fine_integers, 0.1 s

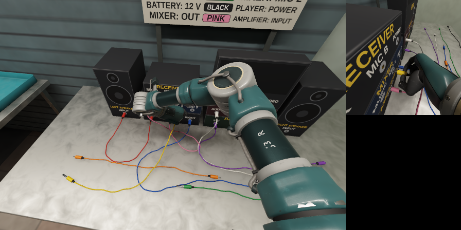R 627 -48 104, 51 -13 -85, -25 -97 0, 1, tips 17 36 106, 18 59 107, 7 45 62, -10 43 56, -22 42 51. Base. Camera 133 -5 652, 67 -3 -74, -5 -100 0
62664,-4782,10402,29379,-3787,8326,114,1718,3582,10568,1833,5868,10727,664,4525,6231,-1002,4322,5567,-2192,4195,5053,0,0,0

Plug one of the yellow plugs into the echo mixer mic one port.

63288,-4876,10457,29376,-3782,8350,0,2009,5133,9712,2130,4371,9878,667,4500,6251,-1018,4290,5565,-2136,4133,5105,11,2,-1
